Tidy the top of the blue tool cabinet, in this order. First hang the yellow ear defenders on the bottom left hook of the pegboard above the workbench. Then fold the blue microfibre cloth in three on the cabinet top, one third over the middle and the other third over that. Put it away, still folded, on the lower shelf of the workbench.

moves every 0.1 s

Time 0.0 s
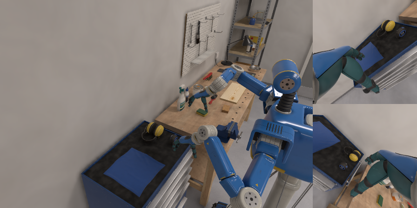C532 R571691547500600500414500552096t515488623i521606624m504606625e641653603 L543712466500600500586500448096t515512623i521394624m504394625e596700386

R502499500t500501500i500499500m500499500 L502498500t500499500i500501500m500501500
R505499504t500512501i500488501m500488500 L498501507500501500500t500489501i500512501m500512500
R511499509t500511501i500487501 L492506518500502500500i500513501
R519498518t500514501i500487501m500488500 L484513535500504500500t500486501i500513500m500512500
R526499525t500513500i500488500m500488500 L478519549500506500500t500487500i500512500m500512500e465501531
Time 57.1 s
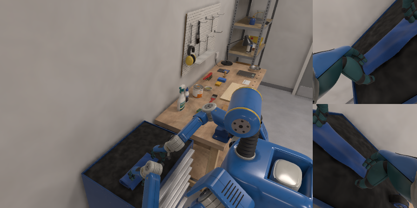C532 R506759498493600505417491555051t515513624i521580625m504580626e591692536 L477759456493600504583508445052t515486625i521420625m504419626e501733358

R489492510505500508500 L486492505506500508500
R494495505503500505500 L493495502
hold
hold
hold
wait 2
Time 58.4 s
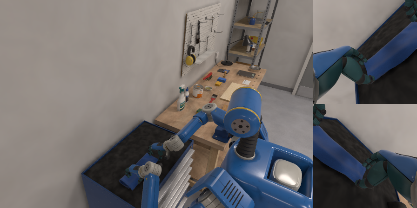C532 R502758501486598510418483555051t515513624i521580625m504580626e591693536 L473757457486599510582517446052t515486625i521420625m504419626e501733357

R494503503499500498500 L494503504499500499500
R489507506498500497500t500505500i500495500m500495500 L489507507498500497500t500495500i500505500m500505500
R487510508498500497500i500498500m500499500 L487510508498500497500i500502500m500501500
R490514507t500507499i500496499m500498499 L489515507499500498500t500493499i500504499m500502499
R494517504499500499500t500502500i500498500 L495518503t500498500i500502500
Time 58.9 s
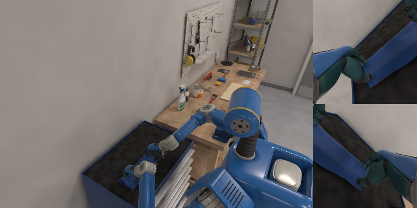C532 R497762504490599507417487555039t515520624i521574625m504575625e588694535 L468762461490599507583513445040t515480624i521426625m504425625e500733361

R499518501t500499500i500501500m500499500 L499518500t500501500i500500501m500501500
R501516499t500498500i500502500 L501515499500500500500i500499500
R502512498i500501500 L501511499t500502500i500499500
R501507500 L501507499
L501503500
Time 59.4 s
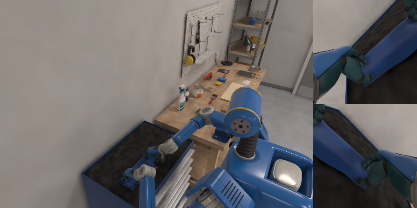C532 R497770504490599507417488555039t515520624i521574625m504574625e588698534 L468769461490599507583512445040t515481624i521426625m504426625e502735361

hold
R501500499
Rt500499500
hold
Rt500504500i500496500m500495500 Lt500495500i500505500m500505500
hold
Ri500496500m500495500 Lt500495500i500505500m500505500
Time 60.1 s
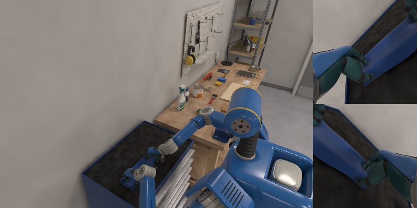C532 R497770504490599507417488555035t515522624i521572625m504572625e588698534 L468770461490599507583512445036t515479624i521428625m504428625e503735361

Rt500503500i500496500m500495500 Lt500496500i500505500m500505500
Rt500503500i500496500m500495500 Lt500496500i500505500m500505500
Rt500503500i500496500m500495500 Lt500496500i500505500m500505500
Rt500504500i500496500m500495500 Lt500495500i500506500m500505500
Ri500496500m500495500 Lt500495500i500506500m500505500
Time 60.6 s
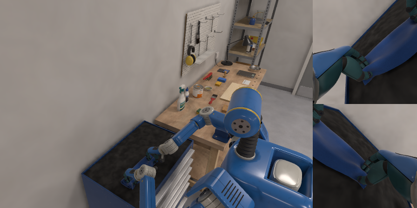C532 R497770504490599507417488555024t515526624i521566625m504565626e588698534 L468770461490599507583512445022t516472625i521436626m504435625e503735361

Rt500504500i500496500m500494500 Lt500495500i500506500m500505500
Rt500504500i500495500m500494500 Lt499495500i500507500m500505500
Rt500504500i500495500m500494499 Lt499494500i500507500m500506500
Rt500505500i500495500m500493499 Lt500494499i500508499m500506499
Rt500505500i500494500m500494499 Lt500492499i500509499m500506499
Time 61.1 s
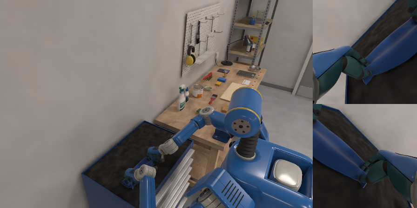C532 R497770504490599507417488555015t516530625i521560626m504558626e588698534 L468769461490599507583513445011t515469625i521443627m504442626e502735361

Rt500506500i500494500m500494500 Lt500496499i500509498m500506499
R501500500t499503499i500493499m500498499 Li500503499m500506500
Ri500492499 Lt500492498i499506498m500502499
Ri500492499 Lt500487497i499508497m500503498
Rt500505499i500495499m500498499 Lt501483495i499511496m500504497
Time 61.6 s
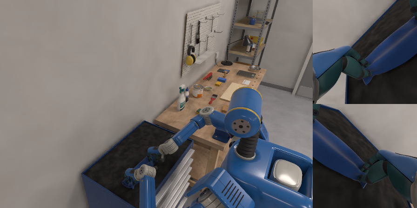C532 R497769504490599507417488555012t515529625i522555627m504557626e588698534 L468769461490599507583513445009t515469626i521446626m504444626e502735361

Rt500509498i499495498m500497499 Li499511496
Rt501514497i499493497m500495499
Rt501517496i499493497m500494498
Ri499494497
Rt501517496i499493497m501495498
Rm501495498
Ri500493497
R501500500t501517495m500495498 L500500499
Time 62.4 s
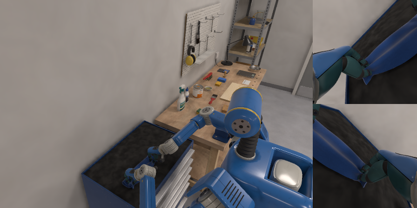C532 R497769504490599507417488555007t515530626i521551626m504554625e588698534 L468769461490599507583513445007t515467625i522447626m504444626e502735361

R499491501 L499492500
R497480502 L497481501
R495471503m500495498 L495472503e488488506
R495469503i499493497 L495468503
R496468503 L495467503
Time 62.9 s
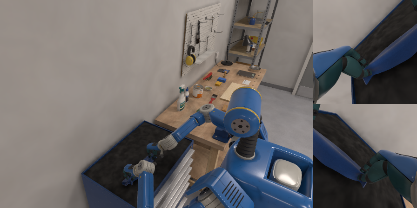C532 R495762505490599507417488555006t515530625i521550625m504553625e587693535 L466762462490599507583512445007t515467625i522447626m504444625e499731362

R496469503 L496469502
R497477502 L497477501
L499489500
hold
hold
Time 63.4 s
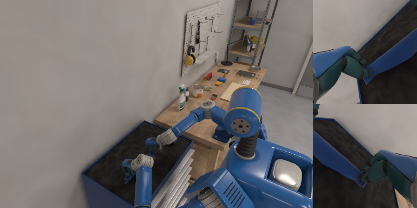C532 R494752506490599507417488555006t515530625i521550625m503553625e587688536 L465752463490599507583512445007t515467625i522447626m504444625e496729364

R501498499
hold
R504494498500499499500 L503494498499500499500
R507487496499499498500 L507487495498500497500
R513477492497499495500 L513477492497500495500
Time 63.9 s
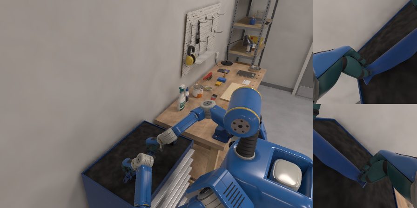C532 R495751506491599506417489555006t515530625i521550625m503553625e587687536 L465750462492599506583510445007t515467625i522447626m504444625e496728365

R519469487495499493500 L519470487495499493500
R527466482495499493500 L526466482495498493500
R534468477497499495500 L534468476
R539473474t501518495 L540472471e499498491
R542476472 L543476469499500499500e500500489
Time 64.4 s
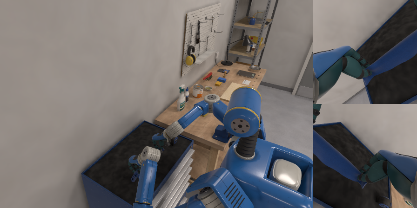C532 R506738498500600500416499554006t515530626i521550625m504552625e592677539 L477738454499600501584501446007t515467625i522447626m504444625e494726364

R539480474 L538479471e498497490
R531484479i500493497m501496498 L531484477e493491490
R520490487 L520490484e493489492
R509495494 Le495493496
Rm500495498
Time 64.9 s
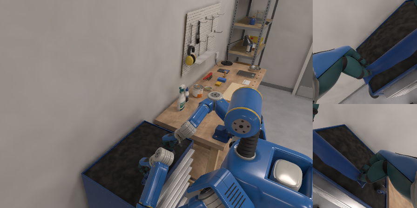C532 R521730488500600500416499554006t516530626i522550625m504552625e595674540 L492730443500600501584500446007t515467625i522447626m504444625e492722360

L500500499
hold
Ri498493497
Rt500519495 B500498500
B499495500
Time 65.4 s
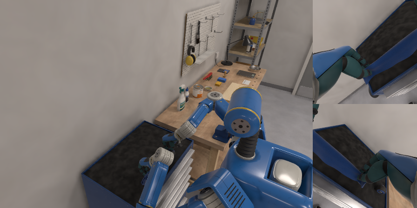C532 R521730488500600500416500554005t516530626i521550625m504551625e595674540 L492730443500600500584500446007t515467625i522447626m504444625e492722360

B498491500
Ri500492497 B496487500
B495482500
B494477500
B493474500
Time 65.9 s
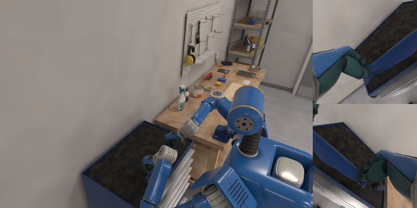C532 R527730493500600501416500554005t516530626i522549625m504552625e601674545 L498730448500600500584500446007t515467625i522447626m504444625e498722366

R503500504m501495498 B492470500
B491466500
B490462500
B489459500
B488455500
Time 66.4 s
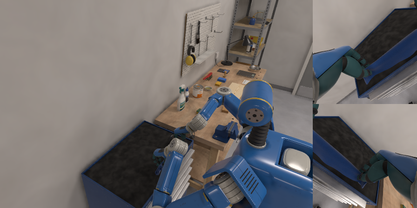C532 R541730506500600500416500554005t516530626i522549625m504551626e616674558 L512730461500600500584500446007t515467625i522447626m504444625e512722379

B487452500
B487448500
B486445500
B485442500
B484440500
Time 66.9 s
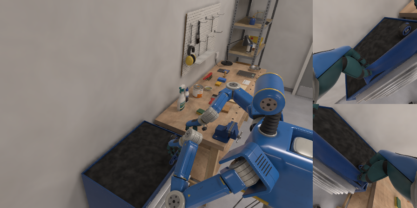C532 R560730523500600500416500554005t516530626i522549625m504551626e637674578 L531730479500600500584500446007t515467625i522447626m504444625e533722399

B483437500
B482435499
L502499501 B482434499
B482431500
B482429500
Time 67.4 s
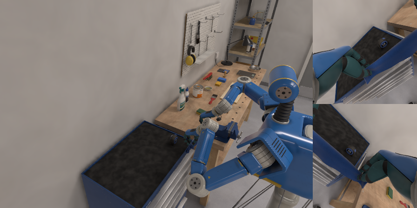C532 R589730550500600500416500554005t516530626i522549625m504551626e663674602 L560730506500600500584500446007t515467625i522447626m504444625e559722423

B481427500
B480428500
B480426500
B480425500
B480425500
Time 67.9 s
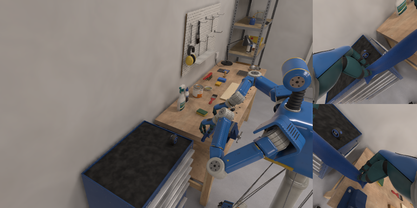C532 R619730577500600500416500554005t516530626i522549625m504551626e693674629 L590730533500600500584500446007t515467625i522447626m504444625e589722450

B480425500
Rt500519495 B480424500
B480425500
B480425499
B481427499
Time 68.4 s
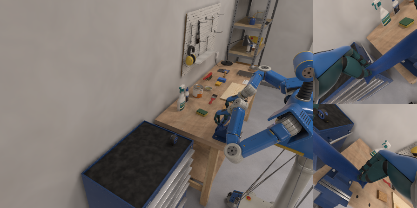C532 R649730605500600500416500554005t516530626i522550625m504552626e723674657 L620730561500600500584500446007t515467625i522447626m504444625e619722478

Rt500519495 B481428500
B481429500
Ri498491497 B482431500
Rm500494498 B482433500
Rt500519494 B482434500
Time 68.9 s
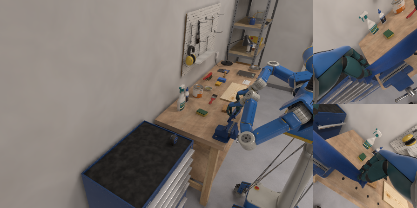C532 R675730629500600500416500554005t516531626i521551626m504552626e752674683 L646730585500600500584500446007t515467625i522447626m504444625e648722504

B483436500
B484440500
B485442500
B486445500
B486447500
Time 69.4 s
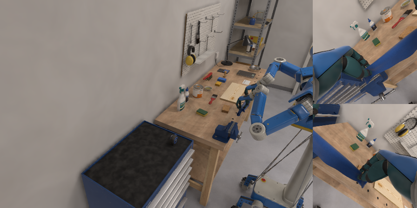C532 R703730654500600500416500554005t516531626i521551626m504551626e776674705 L674730610500600500584500446007t515467625i522447626m504444625e672722526

B486450499
B488454499
B489458500
B490461500
B490465500
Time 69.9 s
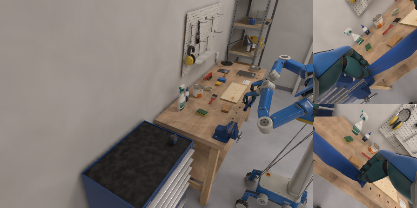C532 R721730671500600500416500554005t516531626i521551626m504551626e795674722 L692730627500600500584500446007t515467625i522447626m504444625e691722543

B492469500
B493473500
B494476500
B494480500
B496485500
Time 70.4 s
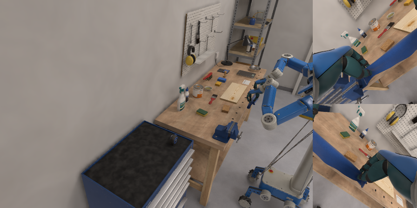C532 R731730680500600500416500554005t516531626i521551626m504551626e805674732 L702730636500600500584500446007t515467625i522447626m504444625e701722553

B497489500
B499494500
hold
hold
hold
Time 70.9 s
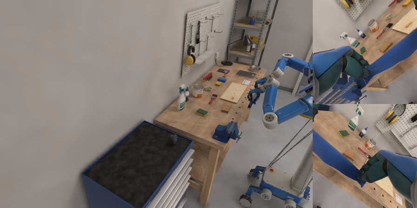C532 R734730683500600500416500554005t516531626i521551626m504551626e807674734 L705730639500600500584500446007t515467625i522447626m504444625e704722555

hold
hold
hold
hold
hold
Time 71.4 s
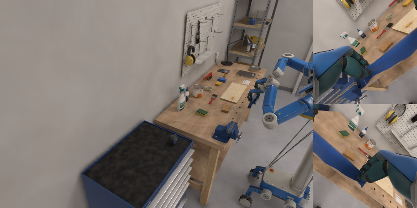C532 R734730683500600500416500554005t516531626i521551626m504551626e808674734 L705730638500600500584500446007t515467625i522447626m504444625e704722555

hold
R501499499 L501499499
R501500499 L501500499
R501503499e500504500 L501503499e500504500
R500508500e500509500 L500508499e500509499
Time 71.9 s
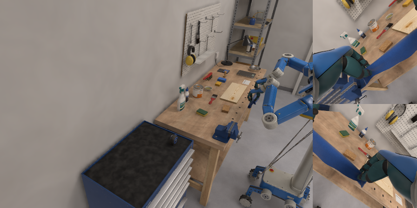C532 R734730682500600500416500554005t516531626i521551626m504551626e808674734 L705730638500600500584500446007t515467625i522447626m504444625e704723555

R500512500e500514500 L500512499e500514500
R500516500e500518500 L500516499e500518500
R501520500e500522500 L500520499e500521500
R501524500e500524500 L501524499e500523498
R501526499e500526500 L501526499e501524497
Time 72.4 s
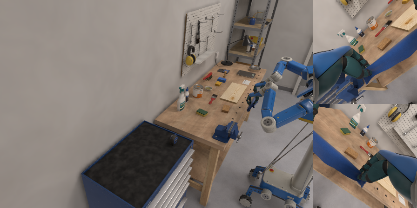C532 R734740682500600500416500554005t516531626i521551626m504551626e808683734 L705740638500600500584500446007t515467625i522447626m504444625e704732555

R501526499e500525500 L501526499e501524498
R501523500e501524500 L500523499e500523499
R501521500e501522500 L500521499e500523500
R501520500e501522500 L500520499e500522500
R501521499e500522500 L501521499e500522500
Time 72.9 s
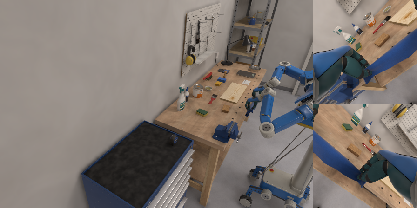C532 R734751682500600500416500554005t516531626i521551626m504551626e807695734 L705751638500600500584500446007t515467625i522447626m504444625e704743554

R501521499e500523500 L501521499e500522500
R501520500e501522500 L501520499e500522500
R501519500e501521500 L501519499e500521500
R501519500e501521500 L501519499e500521500
R501520499e500521500 L501519499e499521500
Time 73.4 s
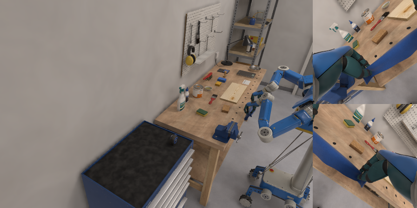C532 R734763682500600500416500554005t516531626i521551626m504551626e807706734 L705763638500600500584500446007t515467625i522447626m504444625e704754554

R501521499e500522500 L500521499e500522500
R501521499e501523500 L500522499e500522499
R501520500e501522500 L500521499e500522500
R501520500e501522500 L501520499e499522500
R502522500e501523500 L501521499e499523500
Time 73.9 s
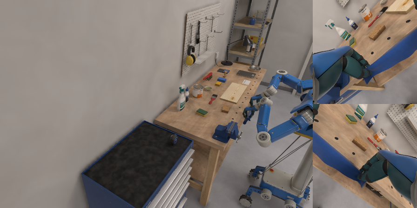C532 R734774682500600500416500554005t516531626i521551626m504551626e807717734 L705774638500600500584500446007t515467625i522447626m504444625e704765554

R501522500e501524500 L501522499e500523500
R501521500e500523500 L501521499e500523500
R501521500e500522500 L500520500e500522500
R501520499e500521500 L500519499e500521500
R501520499e500521500 L500520499e500521500
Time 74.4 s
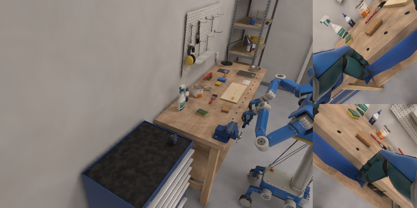C532 R734785682500600500416500554005t516531626i521551626m504551626e808728734 L705784638500600500584500446007t515467625i522447626m504444625e704776554

R501519499e500521500 L501520499e499521500
R501520500e501522500 L501521499e499522500
R501522500e501523500 L501521499e500523500
R501522500e501523500 L501522499e500523499
R501522500e500523500 L500522499e500523500
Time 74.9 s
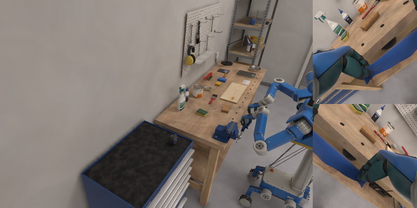C532 R734795682500600500416500554005t516531626i521551626m504551626e808739734 L705794638500600500584500446007t515467625i522447626m504444625e704787554

R501520500e500523500 L500521499e499523500
R501518500e501521500 L500518499e499522502
R501514500e501518500 L501514500e498519503
R501510500e500513500 L501509499e498513502
R501505499 L501505499e499507501
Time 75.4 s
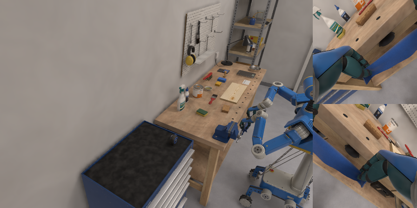C532 R734804683500600500416500554005t516531626i521551626m504551626e808748734 L705804638500600500584500446007t515467625i522447626m504444625e703797555

R501501499
hold
hold
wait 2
R501502500 L500502499
R501506500e500507500 L500506499e500507499
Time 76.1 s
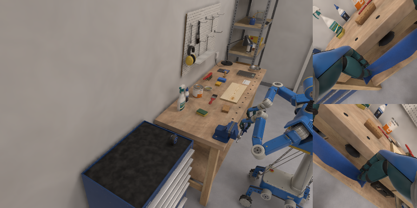C532 R734805682500600500416500554005t516531626i521551626m504551626e808749734 L705805638500600500584500446007t515467625i522447626m504444625e704797555

R501511500e500512500 L500510499e500513500
R501515500e500517500 L501514499e499517501
R500518500e500520500 L501518499e500520500
R501522500e500523500 L501523499e501523499
R501526499e500526500 L500527499e502525497
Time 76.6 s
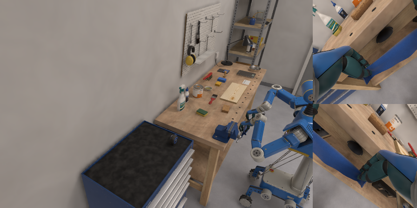C532 R734812682500600500416500554005t516531626i521551626m504551626e808757734 L705812638500600500584500446007t515467625i522447626m504444625e704806555

R501526500e500526500 L500526500e501524498
R501525500e500525500 L500524499e501523498
R501520500e501521500 L500519499e500521500
R501520499e500521500 L501519499e500521500
R501519500e500521500 L501519499e499521500
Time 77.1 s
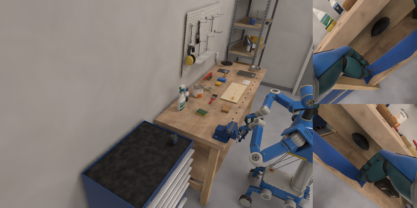C532 R734825682500600500416500554005t516531626i521551626m504551626e807769734 L705825638500600500584500446007t515467625i522447626m504444625e704817554

R501521500e501522500 L500521500e500522500
R501520500e501522500 L500520500e500522500
R501519500e500522500 L500520499e500521500
R501519500e500521500 L501519499e499521500
R501521500e500522500 L500521499e500522499
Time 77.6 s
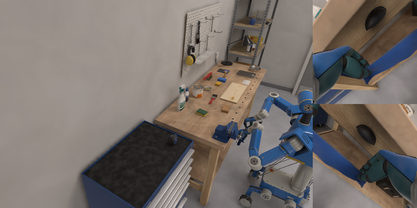C532 R734836682500600500416500554005t516531626i521551626m504551626e808780734 L705836638500600500584500446007t515467625i522447626m504444625e704828554

R501521500e500522500 L500521499e500522499
R500521500e500523500 L500521499e500523499
R500520500e500522500 L501520499e500522500
R501520500e500522500 L501520500e500522500
R501520500e501521500 L500520500e500521500
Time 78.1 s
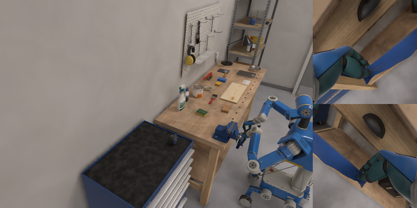C532 R734847682500600500416500554005t516531626i521551626m504551626e808790734 L705847638500600500584500446007t515467625i522447626m504444625e704839554

R501520499e500521500 L500519499e500521500
R501519500e500521500 L500519499e499521500
R501520500e500522500 L501520499e499522500
R501521500e501523500 L500522499e500523500
R500522500e500523500 L500521499e500523500
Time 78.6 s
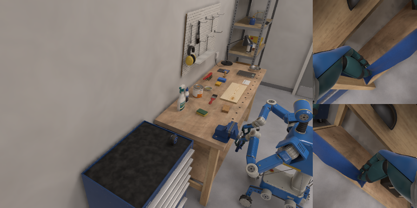C532 R734858682500600500416500554005t516531626i521551626m504551626e808801734 L705858638500600500584500446007t515467625i522447626m504444625e704849555

R501523500e500524500 L500522499e500523499
R501522500e500523500 L501521500e500523500
R501521500e500522500 L500521500e500522500
R501520500e500522500 L500520499e500522500
R500520500e500522500 L500521499e500522499
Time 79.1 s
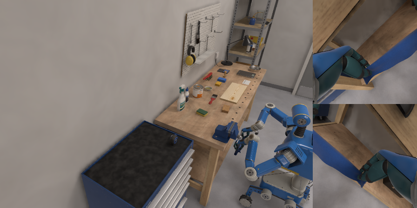C532 R734868682500600500416500554005t516531626i521551626m504551626e808812734 L705868638500600500584500446007t515467625i522447626m504444625e704861555

R500520500e500522500 L501520499e500522499
R501520500e500521500 L501520499e500521500
R501518499e501520500 L500518499e499521501
R501513500e501517500 L500514500e497519503
R500508500e501513500 L500509500e498513502
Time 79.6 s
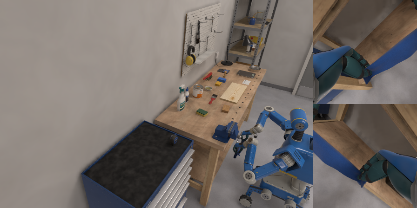C532 R734879682500600500416500554005t516531626i521551626m504551626e808822734 L705879638500600500584500446007t515467625i522447626m504444625e704871555

R501504500 Le499506501
hold
hold
hold
hold
R495510503501500501500 L495511501501500501500
